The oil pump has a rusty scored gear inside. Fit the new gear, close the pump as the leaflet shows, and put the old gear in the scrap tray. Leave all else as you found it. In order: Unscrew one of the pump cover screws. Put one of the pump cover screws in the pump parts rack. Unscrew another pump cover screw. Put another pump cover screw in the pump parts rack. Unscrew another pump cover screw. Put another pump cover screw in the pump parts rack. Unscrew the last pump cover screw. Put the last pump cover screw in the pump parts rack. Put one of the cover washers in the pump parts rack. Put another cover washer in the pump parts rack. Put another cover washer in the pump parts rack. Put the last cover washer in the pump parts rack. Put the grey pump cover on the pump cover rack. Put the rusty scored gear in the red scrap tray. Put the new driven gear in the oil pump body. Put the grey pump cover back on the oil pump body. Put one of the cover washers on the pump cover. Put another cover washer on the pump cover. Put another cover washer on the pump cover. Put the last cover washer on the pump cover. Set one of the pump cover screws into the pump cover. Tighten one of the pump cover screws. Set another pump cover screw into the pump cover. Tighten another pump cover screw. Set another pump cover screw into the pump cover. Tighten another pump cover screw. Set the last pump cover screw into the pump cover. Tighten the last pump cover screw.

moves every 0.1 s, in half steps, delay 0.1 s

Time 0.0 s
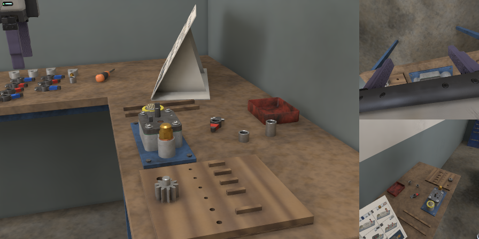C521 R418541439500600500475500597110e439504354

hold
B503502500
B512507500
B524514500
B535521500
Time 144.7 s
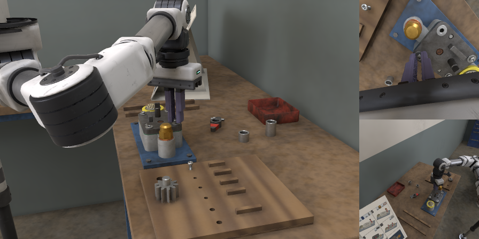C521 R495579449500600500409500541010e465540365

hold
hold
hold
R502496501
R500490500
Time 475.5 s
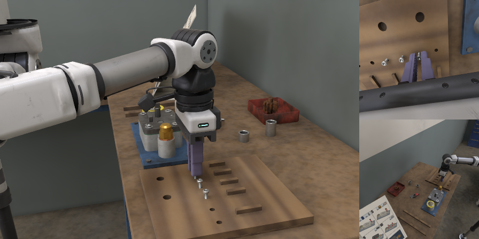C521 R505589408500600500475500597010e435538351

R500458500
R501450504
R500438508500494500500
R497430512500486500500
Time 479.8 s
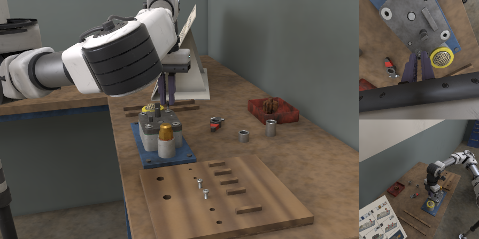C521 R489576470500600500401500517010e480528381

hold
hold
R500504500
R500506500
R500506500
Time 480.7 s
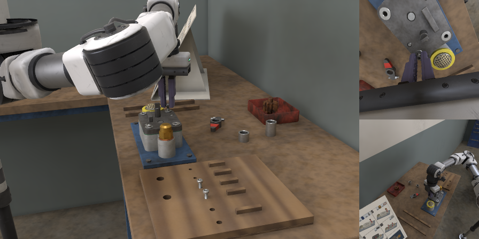C521 R489578470500600500401500517010e480529381

R502508501
R502506501
R500506500
hold
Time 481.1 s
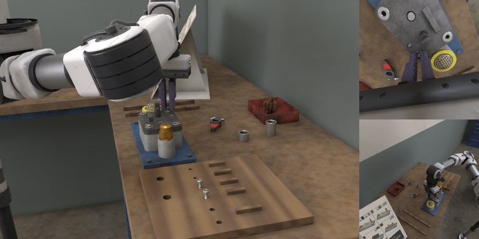C521 R489579470500600500401500517010e480530381

hold
R500502500500510500500
R500502500500524500500
R500502500500548500500
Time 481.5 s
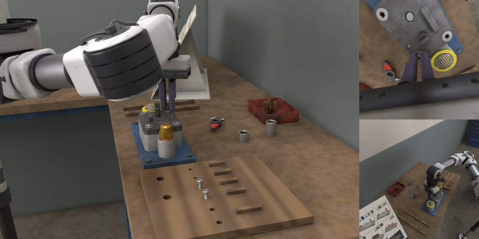C521 R489579470500600500403500524010e480529381

R500502500498568499500
R500502500498588499500e489460501
R500502500500602500500e485456500
R500502500500608500500e484456500
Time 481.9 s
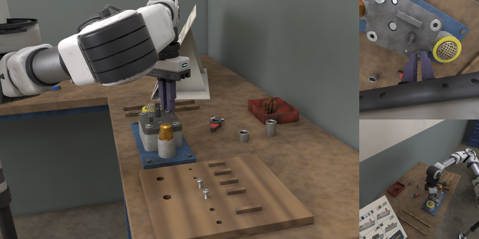C521 R489579470500600499427500569010e479525381

R500502500500610500500
R500502500500610500500e494488498
R500502500500608500500e498496499
R500502500500608500500e501502498
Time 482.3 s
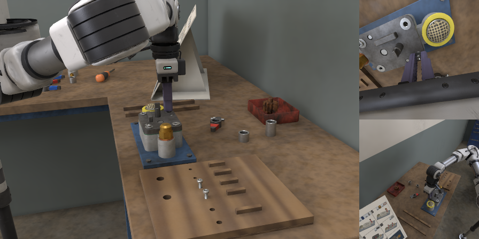C521 R489579470500600500499500600010e476517381

R500502500500610500500e501500498
R498502499500610500500e498494499
R498502499500610500500e500502500
R500502500500608500500e500502500
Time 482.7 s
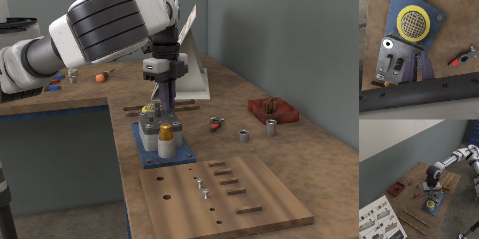C521 R489579470500600500578500563010e476517381

R500502500500608500500e502508499
R500502500500610500500e498496501
R500502500500610500500e502506501
R500502500500610500500e500498500
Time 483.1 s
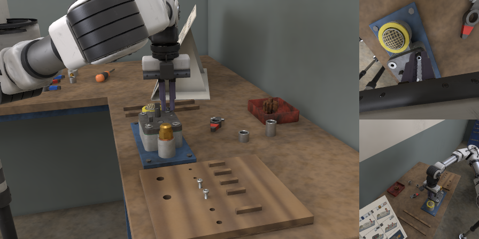C521 R489579470500600500600500498010e475517381

R500502500500608500500e502500501
R500502500500608500500e500498500
R500502500500610500500e502506501
R500502500500610500500e502504501
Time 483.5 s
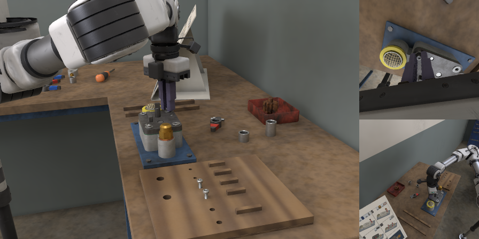C521 R489580470500600500569500428010e476517381

R498502499500610500500e498496501
R498502499500610500500e501502502
R498502499500608500500e497494503
R500502500500608500500e501502502
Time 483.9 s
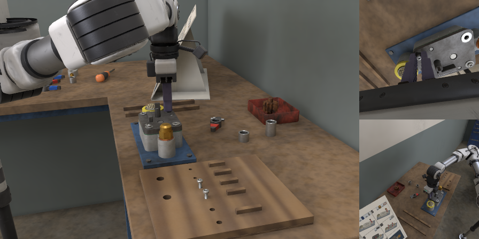C521 R489580471500600500495500400010e476517381

R500502500499608502500e499498502
R500502500499598502500e506512500
R500502500500586500500e504510499
R500502500500564500500
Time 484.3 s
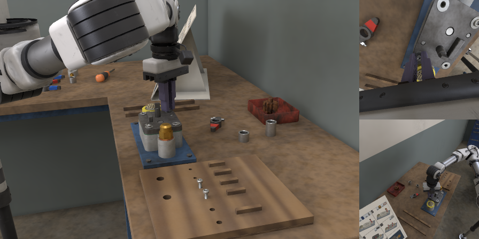C521 R489580471500600500429500429010e476517381

R500502500500542500500
R500502500500520500500
hold
hold
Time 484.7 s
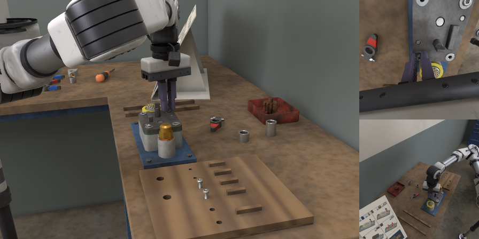C521 R489580471500600500413500451010e475516381

R500502500500500500514
R500502500500500500508
hold
hold
R500500500500496500500
